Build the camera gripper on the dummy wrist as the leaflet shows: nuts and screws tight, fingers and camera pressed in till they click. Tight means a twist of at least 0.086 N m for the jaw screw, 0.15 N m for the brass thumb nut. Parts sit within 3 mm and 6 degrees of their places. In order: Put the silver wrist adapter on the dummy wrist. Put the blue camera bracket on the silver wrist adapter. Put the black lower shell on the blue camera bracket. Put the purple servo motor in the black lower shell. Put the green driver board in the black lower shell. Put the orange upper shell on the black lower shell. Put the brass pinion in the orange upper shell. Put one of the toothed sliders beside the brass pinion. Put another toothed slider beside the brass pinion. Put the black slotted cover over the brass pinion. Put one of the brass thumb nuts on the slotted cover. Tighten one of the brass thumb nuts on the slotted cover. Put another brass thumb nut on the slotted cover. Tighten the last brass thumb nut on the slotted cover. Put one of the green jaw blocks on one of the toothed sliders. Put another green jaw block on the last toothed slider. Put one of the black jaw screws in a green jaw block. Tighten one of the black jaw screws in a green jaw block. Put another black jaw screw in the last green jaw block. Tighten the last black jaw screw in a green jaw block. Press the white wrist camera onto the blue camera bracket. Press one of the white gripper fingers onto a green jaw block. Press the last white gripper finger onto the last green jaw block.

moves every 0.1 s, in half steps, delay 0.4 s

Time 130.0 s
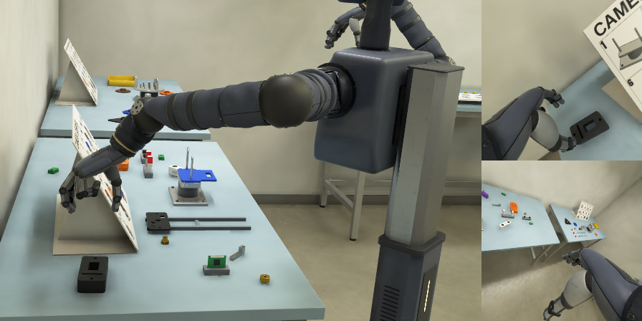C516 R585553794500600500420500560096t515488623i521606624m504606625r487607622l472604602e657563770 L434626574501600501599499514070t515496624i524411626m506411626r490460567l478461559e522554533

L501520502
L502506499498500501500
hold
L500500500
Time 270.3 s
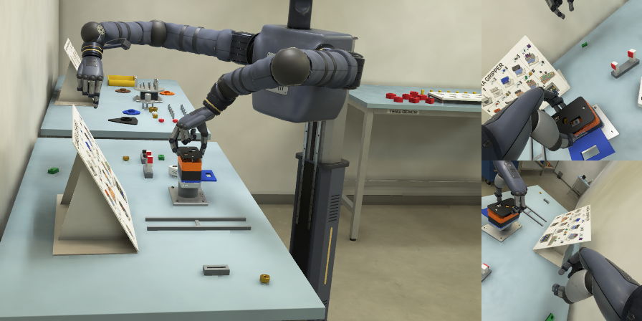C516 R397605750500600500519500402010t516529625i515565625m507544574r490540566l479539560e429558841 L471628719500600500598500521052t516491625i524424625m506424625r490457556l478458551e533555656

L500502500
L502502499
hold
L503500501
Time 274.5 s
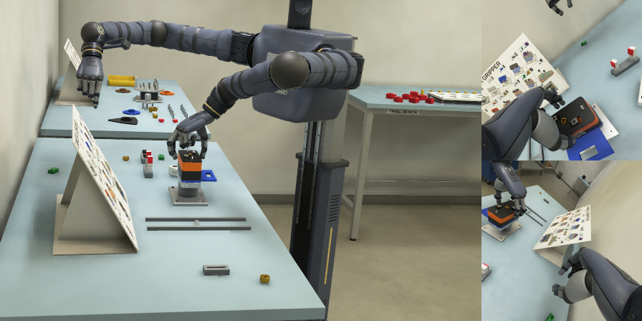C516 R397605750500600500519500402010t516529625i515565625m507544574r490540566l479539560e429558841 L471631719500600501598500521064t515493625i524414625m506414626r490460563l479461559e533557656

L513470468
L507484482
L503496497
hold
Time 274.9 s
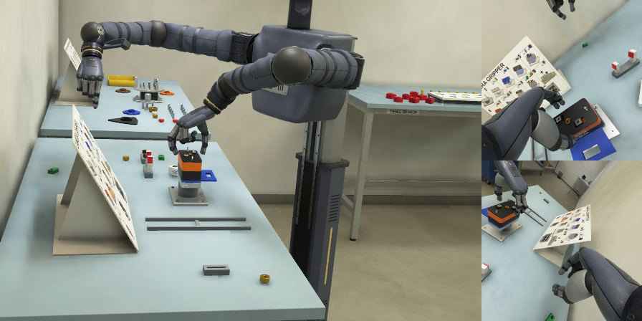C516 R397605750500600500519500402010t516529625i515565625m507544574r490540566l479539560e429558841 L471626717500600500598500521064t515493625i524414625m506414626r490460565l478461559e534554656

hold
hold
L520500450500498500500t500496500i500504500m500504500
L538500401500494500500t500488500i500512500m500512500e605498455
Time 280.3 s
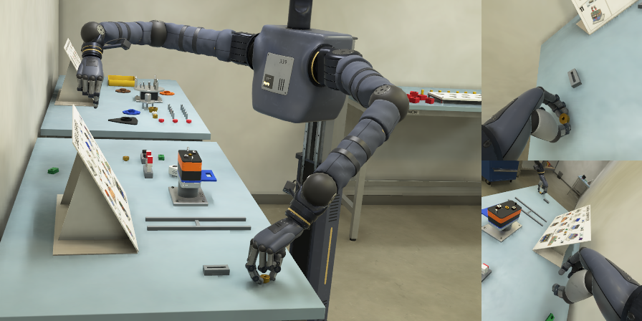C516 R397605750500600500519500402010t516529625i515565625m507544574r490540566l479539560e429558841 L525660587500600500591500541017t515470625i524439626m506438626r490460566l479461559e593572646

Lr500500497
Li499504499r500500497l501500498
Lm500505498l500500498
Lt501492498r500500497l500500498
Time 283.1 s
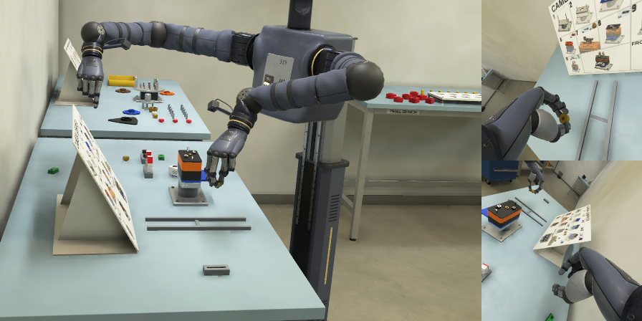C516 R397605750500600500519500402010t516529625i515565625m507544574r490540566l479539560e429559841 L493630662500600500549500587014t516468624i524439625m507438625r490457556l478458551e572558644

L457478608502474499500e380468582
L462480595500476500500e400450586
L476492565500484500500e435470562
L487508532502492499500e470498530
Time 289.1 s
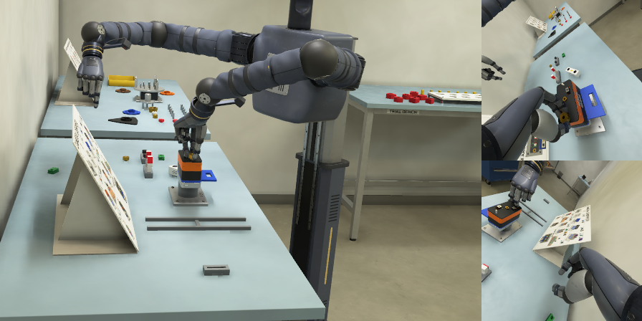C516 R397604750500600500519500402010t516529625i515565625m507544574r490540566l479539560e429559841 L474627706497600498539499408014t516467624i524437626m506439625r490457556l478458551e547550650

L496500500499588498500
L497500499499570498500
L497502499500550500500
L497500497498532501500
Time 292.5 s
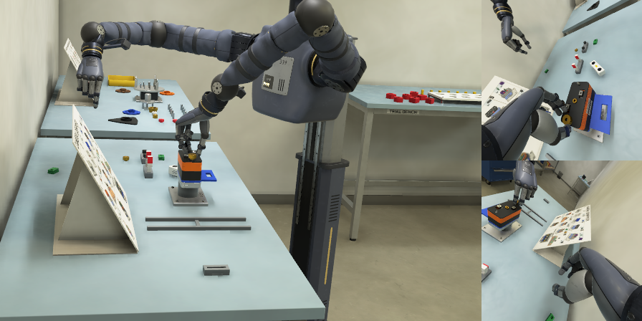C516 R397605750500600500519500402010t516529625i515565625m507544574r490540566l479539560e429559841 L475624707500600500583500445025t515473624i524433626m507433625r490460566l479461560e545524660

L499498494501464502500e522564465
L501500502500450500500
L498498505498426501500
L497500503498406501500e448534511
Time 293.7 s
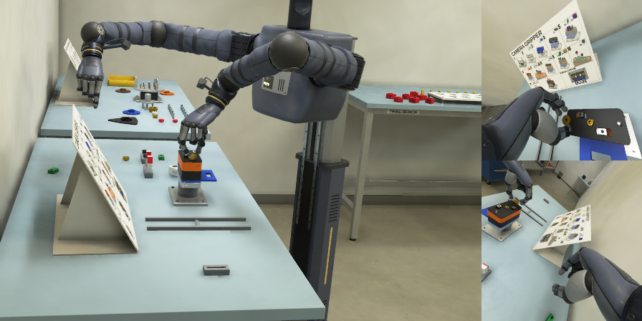C516 R397605750500600500519500402010t516529625i515565625m507544574r490540566l479539560e429559841 L474624707499600500568500573025t515473624i524433626m507433625r490460566l479461560e532546659

L500502500
hold
hold
Lt500499501i500504500m500503500
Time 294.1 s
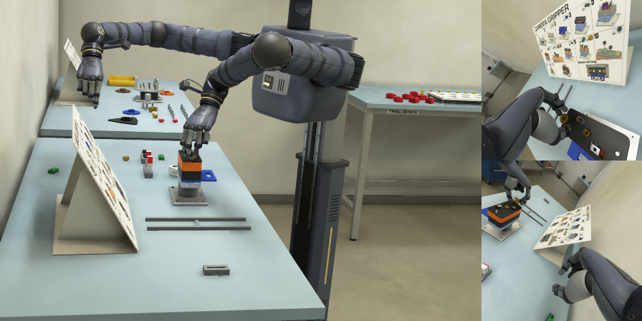C516 R397605750500600500519500402010t516529625i515565625m507544574r490540566l479539560e429559841 L474626707499600500539500592025t515473624i524433626m507433625r490460566l479461560e522548666

Lt500496501i500506500m500505500
L500502500t500496500i500507500m500505500
L500502500500504500500t500494500i500507500m500505500
L503500501500524500500t500494500i500503500m499500500
L503500501500550500500t501493498i499504498m499503498r500500499l500500499
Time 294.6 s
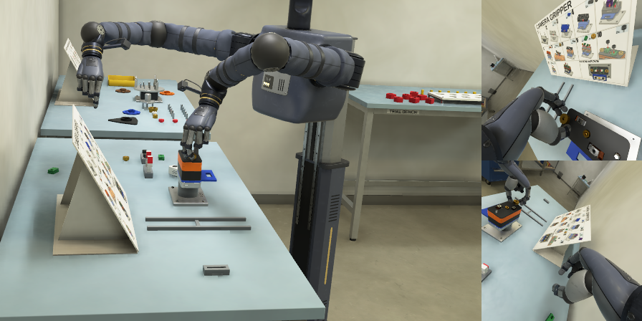C516 R397605750500600500519500402010t516529625i515565625m507544574r490540566l479539560e429559841 L474626707500600499537501593024t515473624i524434626m507434625r490460566l479461560e521548667

L502500499500578500500t501488496i498507497m499506497r500500497l500500498e554480459
L501500497500600500500t501483494i498510496m500510496l501500497
L502500499500612500500m500509497r500500497e592478445
L502500499500614500500r500500497l501499497
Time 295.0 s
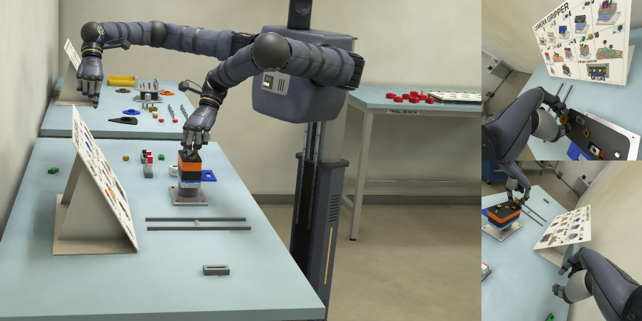C516 R397605750500600500519500402010t516529625i515565625m507544574r490540566l479539560e429559841 L474627707500600499543501590016t515469625i525439627m507438626r490460566l479461560e522548666

L501500497502612499500t500483494r500500497e582470467
L501500497502606499500r500500497l500500498
L501500497503586501500r500500497l500500498e524454505
L502500499503566501500e497446523
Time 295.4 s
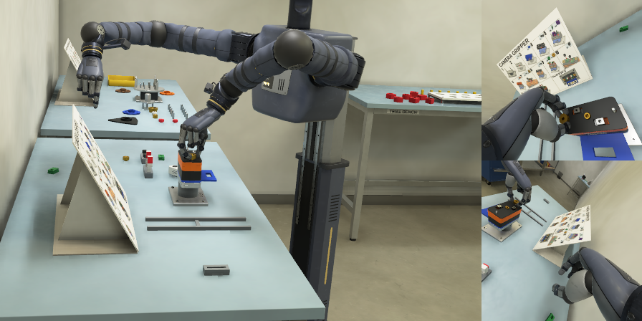C516 R397605750500600500519500402010t516529625i515565625m507544574r490540566l479539560e429559841 L474627707500600499590500543013t516468624i524440625m506439625r490460563l479461557e537544656

L502500499502550499500r500499497l500499498e476434541
L499498498500536500500
L497498497499528503500
L497498499499528503500r499499499l500499499
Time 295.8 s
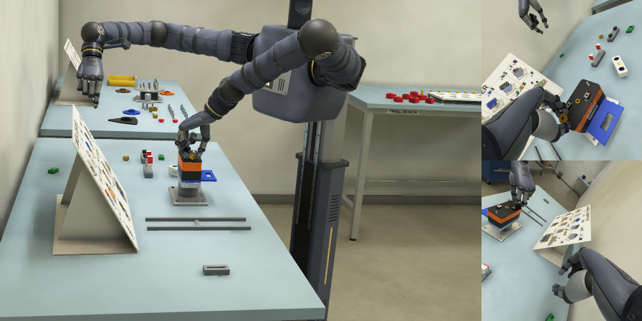C516 R397604750500600500519500402010t516529625i515565625m507544574r490540566l479539560e429558841 L475627707500600499595499469013t516467624i525440625m506438625r490460560l479461554e548536653

L499500498500532500500
L499500498500548500500e528614453
L499498498500566500500r500498499l500499499
L498500496499584498500e485606489
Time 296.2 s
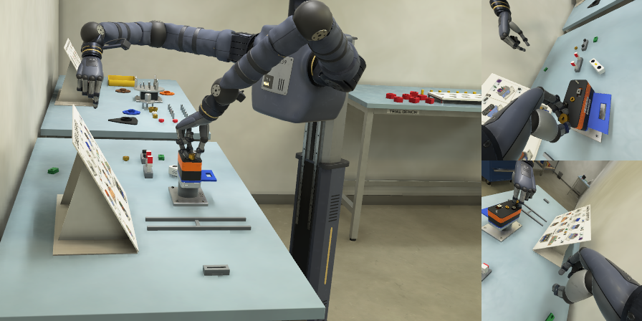C516 R396605750500600500519500402010t516529625i515565625m507544574r490540566l479539560e429559841 L475627707500600499582500443013t516468624i524441625m506439625r491459557l479460552e545528658

L497500497499600498500
L497500499500610500500
L497500499500614500500e414532539
L497500499499616498500e407512553
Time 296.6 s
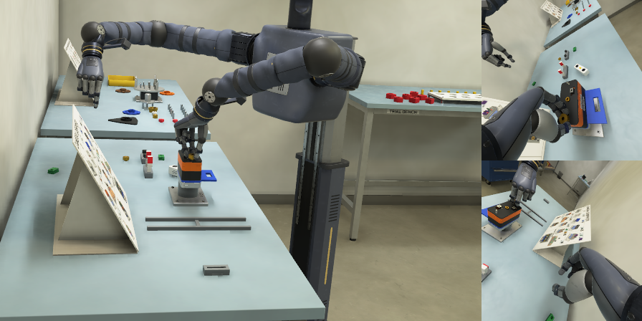C516 R397604750500600500519500402010t516529625i515565625m507544574r490540566l479539560e429558841 L475627707500600499558500418013t516468624i525441625m506439625r490458556l478458552e550550649

L496500502499614498500t499483495
L496500502497606499500e419496559
L496500502497596499500e433480557
L498498501497578499500
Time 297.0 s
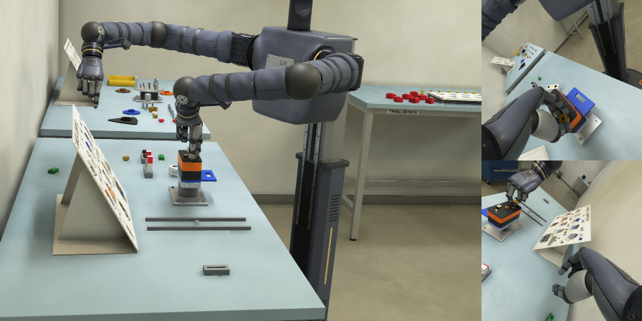C516 R397604750500600500519500402010t516529625i515565625m507544574r490540566l479539560e429559841 L475627707499600500484500401013t516468624i525441625m506439625r490457556l478458551e538563653

L499498503497560499500
L499500503497540499500
L499500503498524501500t498483494
L499498503498512501500
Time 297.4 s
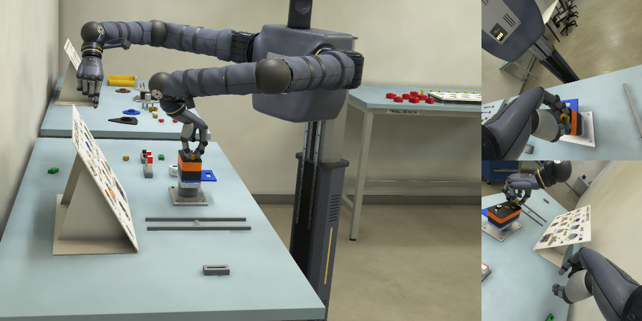C516 R397604750500600500519500402010t516529625i515565625m507544574r490540566l479539560e429558841 L474627707499600501420500441013t516468624i525440625m506439625r490457556l478458551e521562664

hold
hold
Lt498487496i498507498m500506498
Lt499496499i499502499m500502499
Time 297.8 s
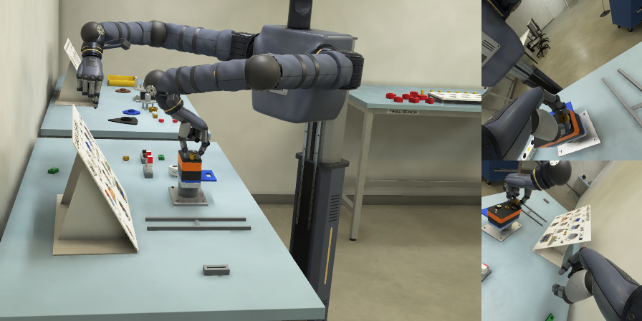C516 R397605750500600500519500402010t516529625i515565625m507544574r490540566l479539560e429559841 L474627707500600501405500469013t516468624i525440625m506439625r490457556l478458551e517561669

L499500503t500501500i500499500m500499500
L499500503498498501500t500502500i500498500m500498500
L499498503498494501500t500503500i500497500m500497500
L500496500498486501500t500504500i500496500m500496500e503490497
L499492498498466501500t499504500i499495500r500502504l501502502
L501488497500444500500t499502500r500501503l500501503
L503490497500418500500i499498500r500502507l500501504e546502456
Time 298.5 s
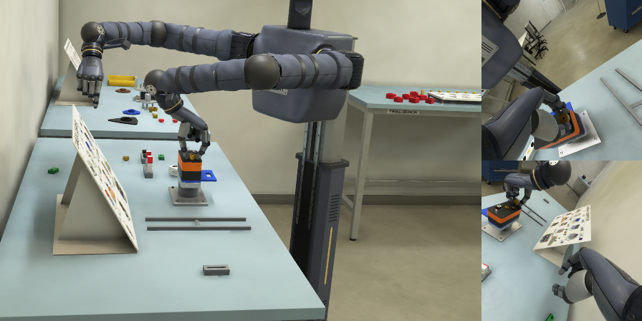C516 R397605750500600500519500402010t516529625i515565625m507544574r490540566l479539560e429559841 L474627707500600500405500470017t516470625i525438626m506437626r490457556l478458551e516561669

L503494497500398500500r500500504l500501503e567500443
Re500502500 L501496497501388502500i500501500r500501503l501503504e581496439
L502498499501386502500r500500502l501502503
L502500499503386501500r500500502l501500504e590482451
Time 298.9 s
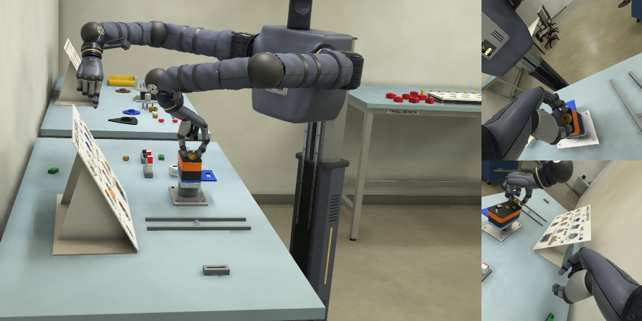C516 R397605750500600500518500402010t516529625i515565625m507544574r490540566l479539560e429559841 L474625707500600500414499448026t515474625i524433626m506433626r490458558l478459553e520560666

Re500496500 L500496500501388502500r500500502l500500502
L503498501501394502500r500500502l500500501
L503498501501402502500
L503502501503418501500r500501501
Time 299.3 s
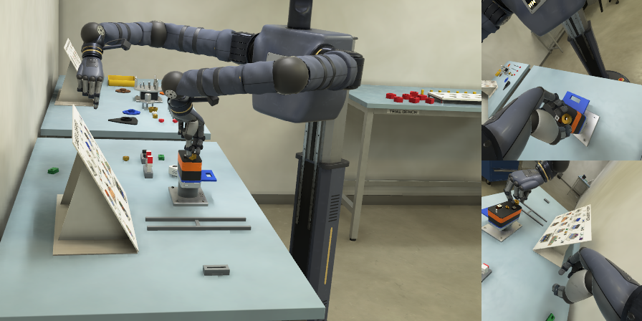C516 R397605750500600500519500402010t516529625i515565625m507544574r490540566l479539560e429559841 L474625707500600499477499403026t515474625i524433626m506433626r490459563l479462557e535560655

L501498502501432502500
L501500502501444502500
L501500502500454500500e485428530
L503500501500458500500e495472513
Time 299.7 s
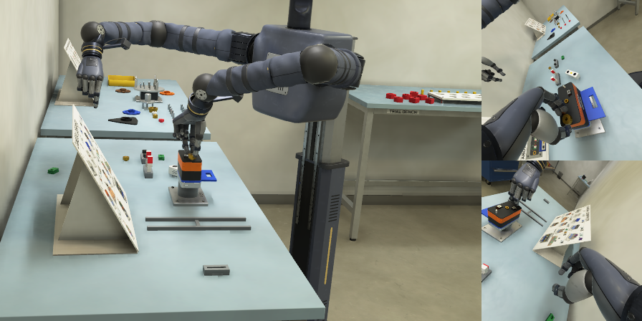C516 R397605750500600500519500402010t516529625i515565625m507544574r490540566l479539560e429559841 L474625707501600499552499415025t515474625i524433626m506433626r490459565l479461559e550550649

L503500503500454500500e510526487
L502500499500446500500
L498500496500432500500
L497498499500416500500
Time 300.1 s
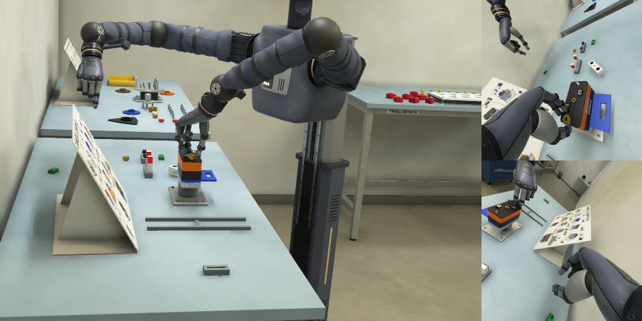C516 R397605750500600500519500402010t516529625i515565625m507544574r490540566l479539560e429559841 L474625707500600500583500444025t515474625i524433626m506433626r490460566l479461559e549534654

L496498502501402502500
L497500503499392503500e419524530
L499502503498390501500
L499502503497398499500e405512554
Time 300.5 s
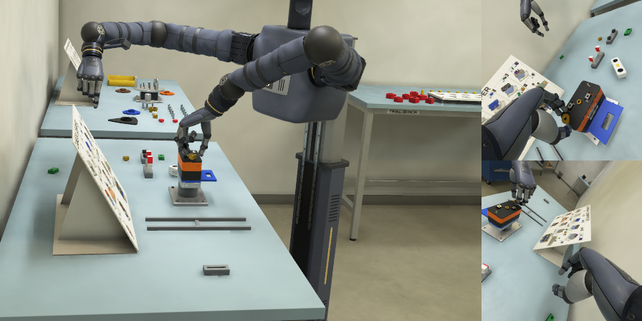C516 R397604750500600500519500402010t516529625i515565625m507544574r490540566l479539560e429559841 L475625707501600500598499481025t515474625i524433626m506433626r490460566l479461559e550542651

L501506502499412498500e421504554
L500508500499428498500
L502510499499446498500e459510531
L503510501499466498500
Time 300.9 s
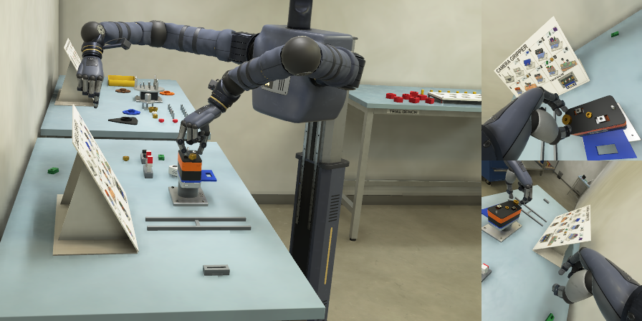C516 R397604750500600500519500402010t516529625i515565625m507544574r490540566l479539560e429559841 L474624707499600500584501554025t515474625i524433626m506433626r490460566l479461559e536548655

L502508499499482498500
L500504500500492500500
hold
hold
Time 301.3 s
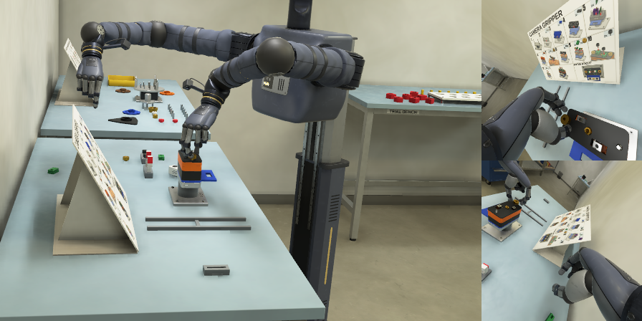C516 R397605750500600500519500402010t516529625i515565625m507544574r490540566l479539560e429559841 L474626707499600500545500590025t515474625i524433626m506433626r490460566l479461559e523551664

Lt500496500i500504500m500503500
Lt500494500i500507500m500505500
Lt500494500m500505500
L500500500500506500500t500494500i500507500m500506500
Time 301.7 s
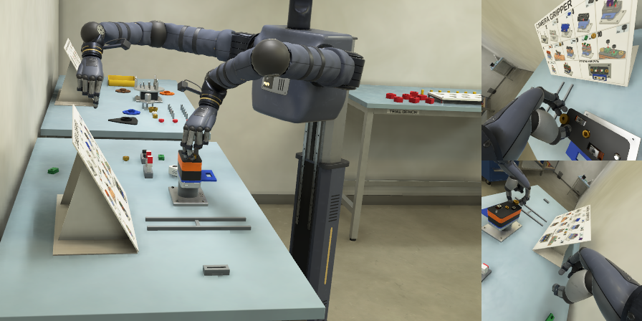C516 R397605750500600500519500402010t516529625i515565625m507544574r490540566l479539560e429559841 L474627707499600500537500593025t515474625i524433626m506433626r490460566l479461559e521552665

L500500500500524500500t500496499i499504499m500502499
L502500499500548500500t501490497i499506498m500504498r500499498l500499499
L502500499500580500500t501484494i498508496m500507496r500500497l501500497e554476464
L502500499500602500500l501499497
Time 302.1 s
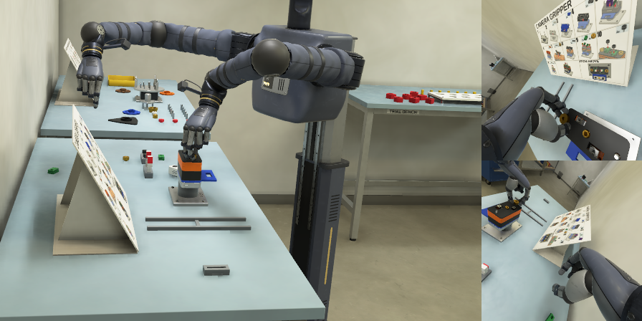C516 R397605750500600500519500402010t516529625i515565625m507544574r490540566l479539560e429559841 L474627707500600500537500593017t515469625i524438626m506437626r490460566l479461559e521552665

L502500499500612500500t501484494r500500497e594478445
L502498499500614500500t501483494i498508497m500507497r500500497l501499498
L501498497500610500500l500500498e582472467
L501500497500602500500r500500497l500500498
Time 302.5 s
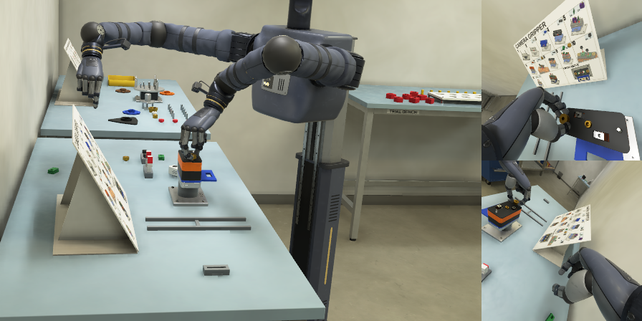C516 R397605750500600500519500402010t516529625i515565625m507544574r490540566l479539560e429559841 L474627707500600500573500568014t515468624i524440626m506438625r490460564l479461557e528549661

L501498497501584502500e529460501
L500498500503566501500t500485495i499510497r500499497l500499498e506456513
L499498498502554499500e491454519
L498498496500544500500e491480510
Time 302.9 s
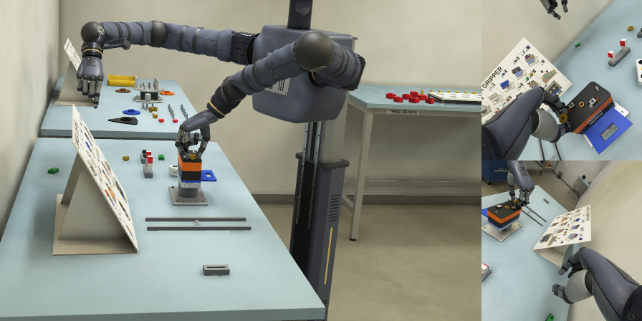C516 R397605750500600500519500402010t516529625i515565625m507544574r490540566l479539560e429559841 L475627707501600499600499493014t516467624i524439625m506438625r490460561l479460555e546544652

L497498499501540502500i498509497m500508497r499499498l500499499e507530486
L497498499501546502500e521582467
L499498498500556500500e520606465
L499498498500568500500
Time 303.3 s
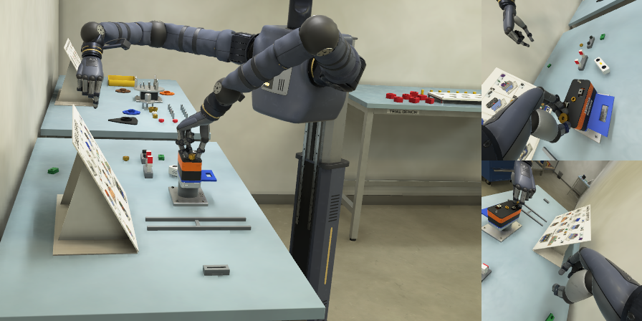C516 R397604750500600500519500402010t516529625i515565625m507544574r490540566l479539560e429559841 L475627707500600499586499448013t516467624i525440625m506438625r490459558l479459552e548535654

L497500499499588498500t500483495r500498499l500500499
L497500499499604498500
L497500499500612500500e426546530
L497500499500614500500
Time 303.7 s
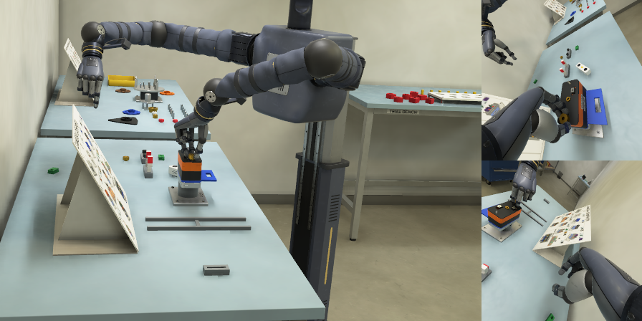C516 R397604750500600500519500402010t516529625i515565625m507544574r490540566l479539560e429559841 L475627707500600499561500421014t516468624i524440625m506439625r490458556l478459552e551548649

L497500499499616498500e407512553
L498500501499614498500
L496498502497606499500e423492559
L498498501497592499500e438486553
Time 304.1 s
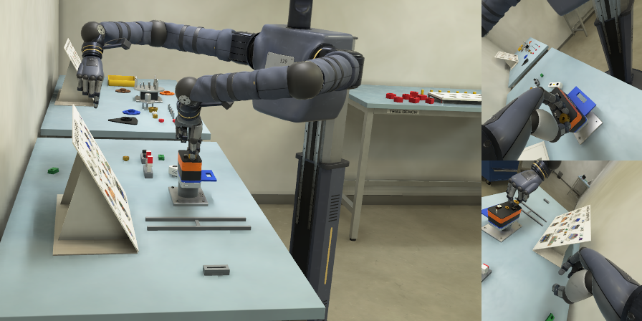C516 R397604750500600500519500402010t516529625i515565625m507544574r490540566l479539560e429558841 L475627707499600500491500400013t516468624i524440625m506439625r490457556l478459551e541562651

L498498501497574499500t498484494
L499498503497556499500e470494530
L499498503497536499500
L501498502497522499500
